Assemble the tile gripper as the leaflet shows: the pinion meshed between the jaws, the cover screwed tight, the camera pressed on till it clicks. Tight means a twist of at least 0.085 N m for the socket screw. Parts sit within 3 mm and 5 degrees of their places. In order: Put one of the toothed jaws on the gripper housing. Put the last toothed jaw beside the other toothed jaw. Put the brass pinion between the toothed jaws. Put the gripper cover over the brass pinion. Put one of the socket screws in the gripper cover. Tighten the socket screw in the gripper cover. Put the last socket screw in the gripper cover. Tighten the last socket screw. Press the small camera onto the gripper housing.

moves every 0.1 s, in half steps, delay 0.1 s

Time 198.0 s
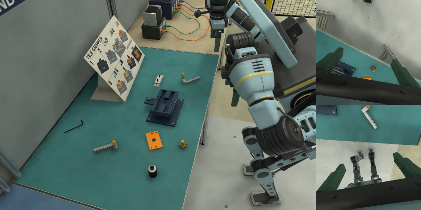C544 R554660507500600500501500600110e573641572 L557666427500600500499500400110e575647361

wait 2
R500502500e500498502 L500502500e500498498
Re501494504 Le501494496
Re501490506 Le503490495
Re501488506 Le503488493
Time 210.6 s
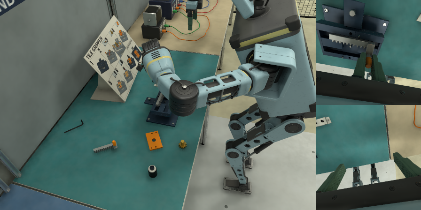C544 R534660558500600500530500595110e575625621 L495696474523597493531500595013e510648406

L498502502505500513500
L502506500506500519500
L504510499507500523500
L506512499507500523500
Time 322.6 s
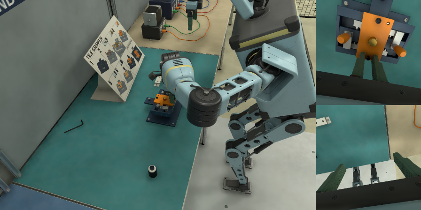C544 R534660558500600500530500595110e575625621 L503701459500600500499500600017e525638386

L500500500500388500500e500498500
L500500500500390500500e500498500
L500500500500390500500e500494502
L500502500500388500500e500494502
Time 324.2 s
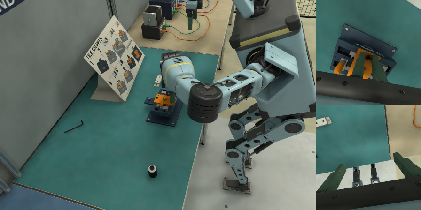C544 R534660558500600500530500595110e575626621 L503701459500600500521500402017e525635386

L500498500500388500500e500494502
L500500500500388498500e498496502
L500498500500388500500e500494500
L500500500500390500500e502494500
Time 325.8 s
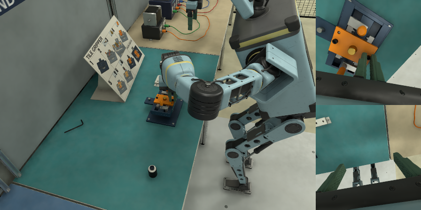C544 R534660558500600500530500595110e575625621 L503701459500600500599500484009e525633387

L500500500500608500500e500504498
L500500500500610500500
L500500500500610500500e500502500
L500500500500610500500e500502500
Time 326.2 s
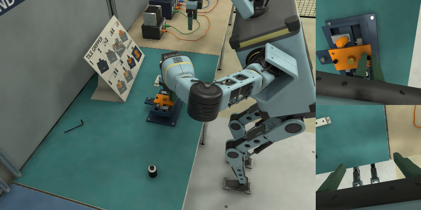C544 R534660558500600500530500595110e575625621 L503701459500600500564500423009e525634387

L500500502500612500500e500504498
L500500502500612500500e500504498
L500500500500612500500e500504498
L500500500500610500500e500506498
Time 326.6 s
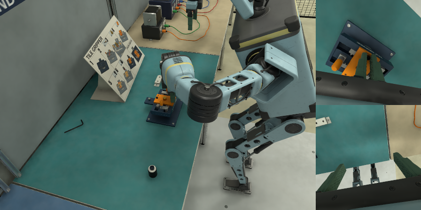C544 R534660558500600500530500595110e575625620 L503701459500600500475500403009e525635386

L500500500500610500500e500506498
L500500502500610500500e500506498
L500500502500612500500e500504498
L500500502500612500500e500504498
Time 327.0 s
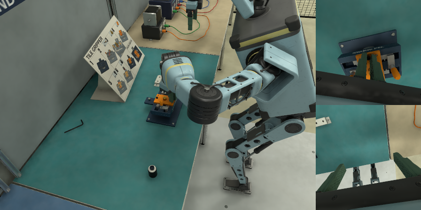C544 R534660558500600500530500595110e575625621 L503701459500600500417500444009e525636386

L500500502500612500500e500504498
L500500502500612500500e500504498
L500500502500610500500e500504498
L500500502500610500500e500504498
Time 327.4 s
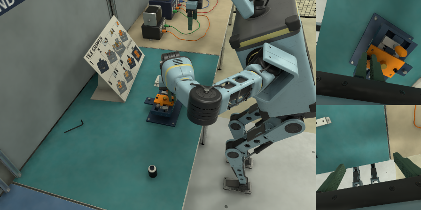C544 R534660558500600500530500595110e575625621 L503701459500600500406500534009e525637386

L500498502500612500500e500504498
L500498502500612500500e500504498
L500498502500612500500e500502500
L500498502500610500500e500500500
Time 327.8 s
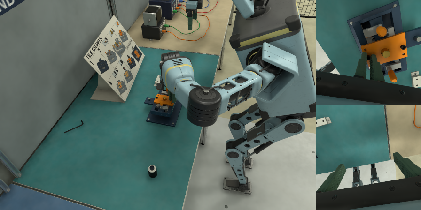C544 R534660558500600500530500595110e575625621 L503701459500600500452500588009e525638386

L500498502500610500500e500504498
L500498502502612500500e500506498
L500498502502612500500e502502498
L500498502500612500500e501502496
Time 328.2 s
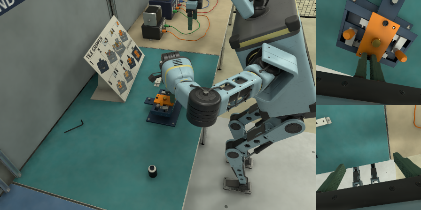C544 R534660558500600500530500595110e575625621 L503701459500600500533500594009e524639386

L500498500500612502500e500504500
L500498500500604500500
L500498502500564500500
L500498502500522500514
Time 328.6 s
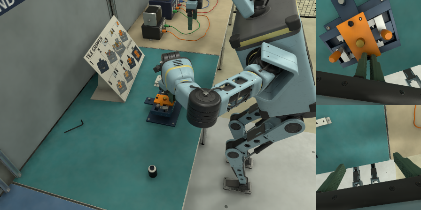C544 R534660558500600500530500595110e575625621 L503701459500600500590500545009e524640386

L500498502500504500508
hold
hold
L500500498502492500500
